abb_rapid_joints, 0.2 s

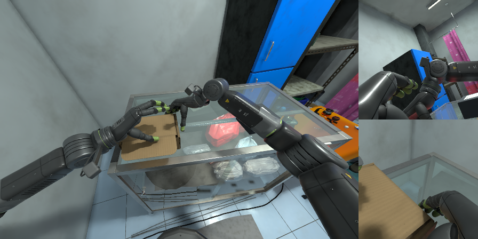R joints 86 14 -63 78 -93 65 -160, 553 97 58, -36 35 -87, 70 71 0, 96, tips 15 -13 123, 21 105 124, 4 106 126, -13 107 122, -28 104 102. L joints 27 67 -20 137 56 -8 30, 445 121 145, 44 -75 -50, -49 27 -83, 96, tips 15 7 123, 21 -106 124, 4 -106 125, -13 -107 122, -28 -103 103. Torso joints 158. Base. Head 8 32. Camera 184 14 426, 71 12 -69, 14 -99 -3
T_ROB_R: MoveAbsJ [85.8,14.2,-63.0,77.6,-93.1,65.2,-160.0], vmax, fine, tool0;
T_ROB_R: g_MoveTo 96.0;
T_ROB_R: Set_thumb [14.7,-12.7,122.8];
T_ROB_R: Set_index [21.0,105.2,124.4];
T_ROB_R: Set_middle [4.3,106.5,125.6];
T_ROB_R: Set_ring [-12.5,106.7,122.0];
T_ROB_R: Set_little [-28.2,104.2,102.3];
T_ROB_L: MoveAbsJ [27.3,67.5,-20.4,137.0,55.7,-7.9,30.5], vmax, fine, tool0;
T_ROB_L: g_MoveTo 96.0;
T_ROB_L: Set_thumb [14.6,7.2,123.1];
T_ROB_L: Set_index [20.8,-106.1,124.0];
T_ROB_L: Set_middle [4.1,-106.2,125.0];
T_ROB_L: Set_ring [-12.9,-107.1,121.9];
T_ROB_L: Set_little [-27.9,-103.2,102.9];
Set_torso [157.7];
Set_base [0.0,0.0,0.0];
Set_head [8.0,32.0];

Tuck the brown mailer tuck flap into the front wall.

T_ROB_R: Set_thumb [14.8,-12.6,122.9];
T_ROB_R: Set_index [21.0,105.5,124.5];
T_ROB_R: Set_middle [4.4,106.3,125.7];
T_ROB_R: Set_little [-27.8,104.5,101.8];
T_ROB_L: MoveAbsJ [32.1,70.0,-22.8,137.5,58.9,-7.6,31.2], vmax, fine, tool0;
T_ROB_L: Set_thumb [14.3,7.5,123.0];
T_ROB_L: Set_index [20.7,-106.3,124.2];
T_ROB_L: Set_middle [4.1,-106.1,125.4];
T_ROB_L: Set_ring [-12.8,-106.3,121.9];
T_ROB_L: Set_little [-28.3,-104.4,101.9];
Set_base [0.0,0.1,0.0];
